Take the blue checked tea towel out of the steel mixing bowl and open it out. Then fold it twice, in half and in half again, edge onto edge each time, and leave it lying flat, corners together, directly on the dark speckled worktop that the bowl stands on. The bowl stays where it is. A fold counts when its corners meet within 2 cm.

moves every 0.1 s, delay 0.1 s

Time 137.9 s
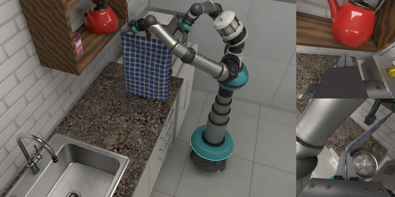C543 R534713589443578473457500590003e606692655 L463705612428552546534470589003e557712564

hold
hold
hold
hold
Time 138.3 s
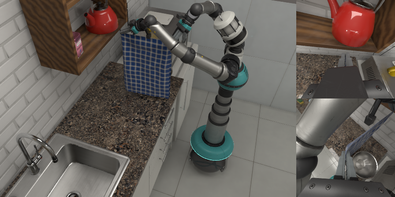C543 R534713589443578473457500591003e606692655 L463705612428552546534470589003e557712564

hold
hold
hold
hold
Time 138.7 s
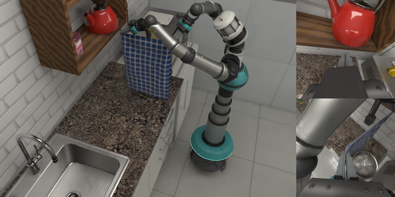C543 R534713589443578473457500591003e606692655 L463704612428552546534470589003e557712564

hold
hold
hold
hold
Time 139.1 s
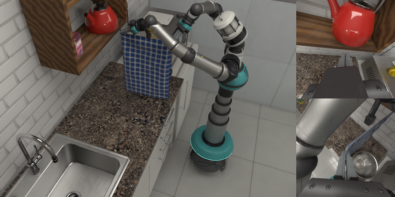C543 R534713589443578473457500591003e606692655 L463705612428552546534470589003e557712564

hold
hold
hold
hold
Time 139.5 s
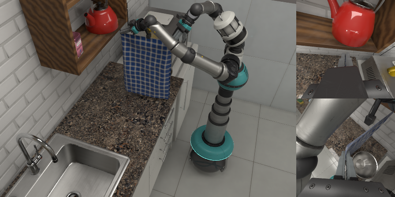C543 R534713589443578473457500591003e606692655 L463705612428552546534470589003e557712564

hold
hold
hold
hold
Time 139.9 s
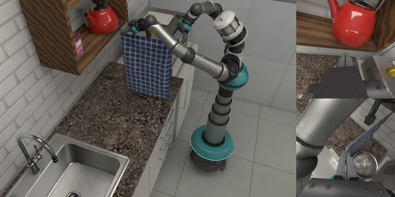C543 R534713589443578473457500591003e606692655 L463705612428552546534470589003e557712564

hold
hold
hold
hold
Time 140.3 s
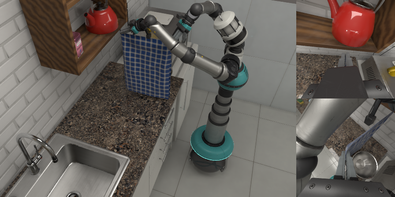C543 R534713589443578473457500591003e606692655 L463705612428552546534470589003e557712564

hold
hold
hold
hold
